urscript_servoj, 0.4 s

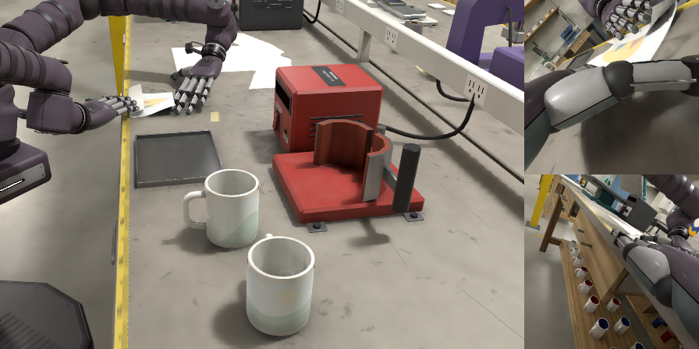R joints -16 60 48 113 24 5 -81, 233 327 821, -23 37 -90, -20 89 41, 32, tips 61 118 82, 27 160 110, 4 171 116, -18 161 111, -42 136 96. L joints -69 -57 -86 88 -24 91 -100, 335 567 834, 14 -24 -96, -19 95 -26, 114, tips 127 22 46, 27 -160 110, 4 -171 116, -18 -158 115, -41 -136 96. Torso joints 425. Camera 1119 -381 1366, -45 74 -50, 84 54 3
servoj([-0.2867, 1.0448, 0.8317, 1.9803, 0.4222, 0.0823, -1.4170]) # right
rq_move(184) # right
set_thumb([0.061, 0.118, 0.082]) # right
set_index([0.027, 0.160, 0.110]) # right
set_middle([0.004, 0.171, 0.116]) # right
set_ring([-0.018, 0.161, 0.111]) # right
set_little([-0.042, 0.136, 0.096]) # right
servoj([-1.2127, -0.9978, -1.5020, 1.5434, -0.4147, 1.5851, -1.7536]) # left
rq_move(0) # left
set_thumb([0.127, 0.022, 0.046]) # left
set_index([0.027, -0.160, 0.110]) # left
set_middle([0.004, -0.171, 0.116]) # left
set_ring([-0.018, -0.158, 0.115]) # left
set_little([-0.041, -0.136, 0.096]) # left
set_torso([0.425])

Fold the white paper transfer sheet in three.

servoj([-0.3176, 1.0335, 0.8023, 1.9691, 0.4276, 0.0998, -1.3961]) # right
set_thumb([0.061, 0.118, 0.083]) # right
set_middle([0.004, 0.170, 0.117]) # right
set_ring([-0.019, 0.152, 0.120]) # right
set_little([-0.042, 0.135, 0.096]) # right
servoj([-1.2635, -1.0361, -1.5105, 1.4390, -0.4160, 1.7245, -1.8114]) # left
set_middle([0.005, -0.171, 0.116]) # left
set_ring([-0.017, -0.157, 0.116]) # left
set_little([-0.041, -0.137, 0.095]) # left
